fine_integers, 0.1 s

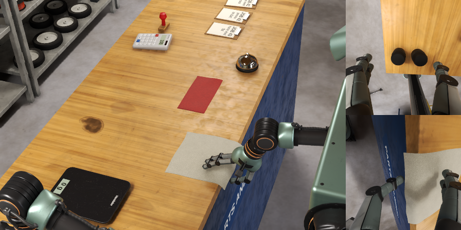R 428 -374 902, 43 -1 -90, 90 -2 43, 76, tips 0 -7 144, 12 86 140, -12 86 141. L 656 237 1150, 0 0 -100, 0 -100 0, 126, tips 0 75 145, 12 -74 147, -12 -74 147. Camera 65 800 2182, 32 -70 -64, -93 -37 -6
42801,-37393,90188,19912,19540,4458,7625,0,-716,14376,1151,8618,14043,-1152,8621,14060,65635,23703,114974,-31400,-6,29,12610,0,7515,14544,1151,-7410,14652,-1152,-7410,14652

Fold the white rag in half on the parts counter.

43835,-37337,90467,19917,19525,4475,7689,0,-809,14447,1151,8650,14025,-1152,8655,14041,65625,23687,114987,-31408,-5,13,12610,0,7516,14543,1152,-7410,14652,-1152,-7410,14652
